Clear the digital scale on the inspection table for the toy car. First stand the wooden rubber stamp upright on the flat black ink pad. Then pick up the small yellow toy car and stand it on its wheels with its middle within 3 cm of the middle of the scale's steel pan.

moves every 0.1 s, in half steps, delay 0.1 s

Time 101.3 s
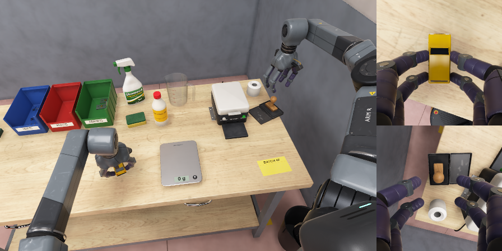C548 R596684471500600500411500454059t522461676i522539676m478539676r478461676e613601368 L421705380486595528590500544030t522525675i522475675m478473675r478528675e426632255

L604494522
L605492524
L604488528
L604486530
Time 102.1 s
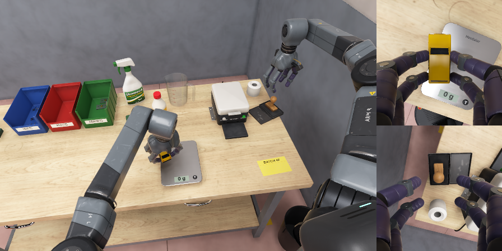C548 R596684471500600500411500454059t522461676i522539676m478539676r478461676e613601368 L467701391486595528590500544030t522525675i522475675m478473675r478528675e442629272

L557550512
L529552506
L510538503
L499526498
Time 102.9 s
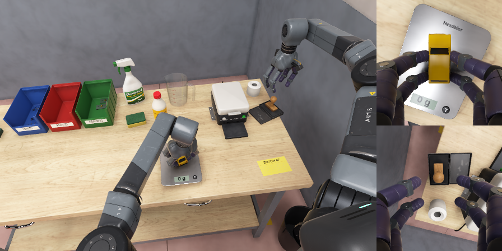C548 R596684471500600500411500454059t522461676i522539676m478539676r478461676e613601368 L480714394486595528590500543030t522525675i522475675m478473675r478528675e451635278

hold
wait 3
L499498498
hold
hold
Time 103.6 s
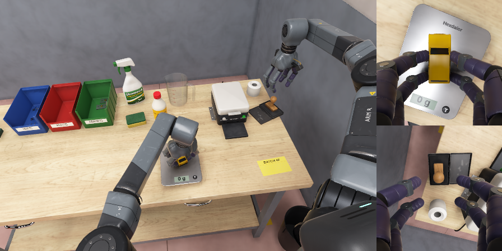C548 R596684471500600500411500454059t522461676i522539676m478539676r478461676e613601368 L480714394486595528590500543030t522525675i522475675m478473675r478528675e451635278

hold
L500504500
L500508500t500494498i500509497m500513496r500486495
Lt500498499i500503499m500504499r500495499
Lt500501500i500499500m500499500r500501500
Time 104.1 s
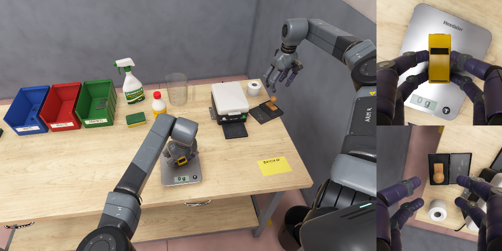C548 R596684471500600500411500454059t522461676i522539676m478539676r478461676e613601368 L480715394486595528590500543030t522525675i522475675m478472675r478528675e451635278

Lt500502500i500498500m500498500r500502500
Lt500503500i500497500m500497500r500503500
Lt500504500i500496500m500496500r500504500
Lt500514501i500487501m500489500r500512500
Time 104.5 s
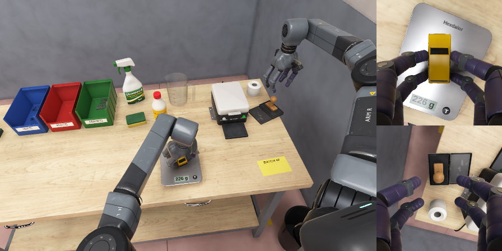C548 R596684471500600500411500454059t522461676i522539676m478539676r478461676e613601368 L480715394486595528590500543035t522527675i522473675m478470676r478531676e451635278

Li500487501r500509500
hold
Lr500502500
L501496498t500501500
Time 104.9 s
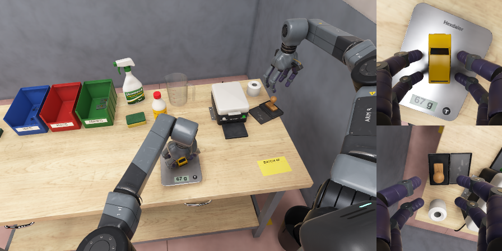C548 R596684471500600500411500454059t522461676i522539676m478539676r478461676e613601368 L480715394486595528590500543060t522540676i522460676m478460676r478540676e451635278

L501484498
L498464499
L498438499
L499416498
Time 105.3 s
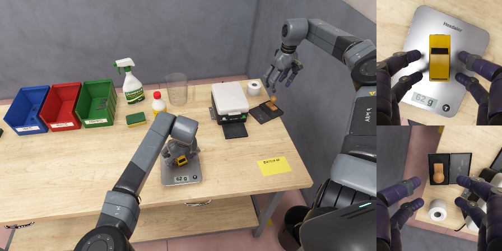C548 R596684471500600500411500454059t522461676i522539676m478539676r478461676e613601368 L479711394486595528590500544063t522541676i522459676m478459676r478541676e450633277

L501404498
L502404499e496466501
L501424498
L499448498
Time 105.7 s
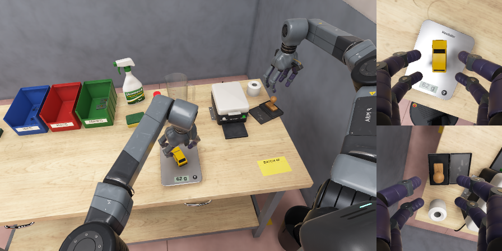C548 R596684471500600500411500454059t522461676i522539676m478539676r478461676e613601368 L480692394486595528590500543063t522541676i522459676m478459676r478541676e448625277

L498474499
L498490499
hold
hold
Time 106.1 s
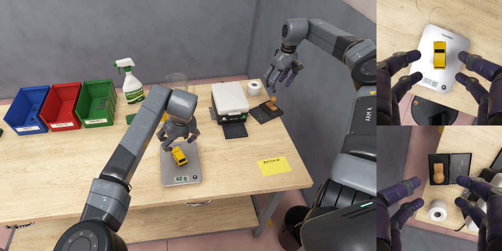C548 R596684471500600500411500454059t522461676i522539676m478539676r478461676e613601368 L479685393486595528590500543063t522541676i522459676m478459676r478541676e448622277

hold
hold
hold
hold
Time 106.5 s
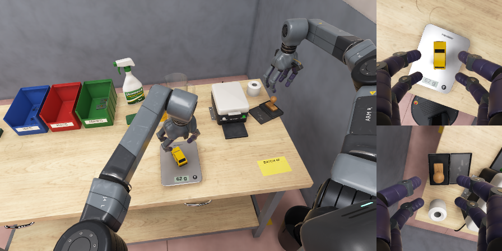C548 R596684471500600500411500454059t522461676i522539676m478539676r478461676e613601368 L479685393486595528590500543063t522541676i522459676m478459676r478541676e448622277

hold
hold
hold
hold
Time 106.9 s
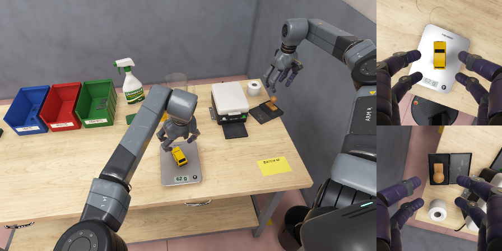C548 R596684471500600500411500454059t522461676i522539676m478539676r478461676e613601368 L479685393486595528590500544063t522541676i522459676m478459676r478541676e448622277

done
